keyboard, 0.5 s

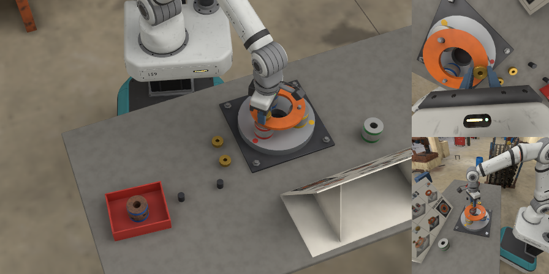R 122 1454 1057, 0 100 0, -43 0 -90, 30. Camera 1559, -2 83 56, 100 2 0

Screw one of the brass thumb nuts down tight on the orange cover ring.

> a1 r5 e3 z14
